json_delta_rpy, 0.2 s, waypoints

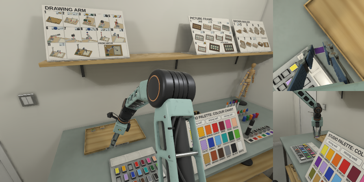R 575 60 99, 16 34 -92, 92 -39 2, 29. Base. Camera 8 105 666, 87 -30 -39, -33 -95 0

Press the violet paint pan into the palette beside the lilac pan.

{"arm": {"position": {"x": -51.5, "y": 4.0, "z": -1.0}, "rotation": {"roll": -0.3, "pitch": 0.7, "yaw": 7.5}, "grip": 0.14}}
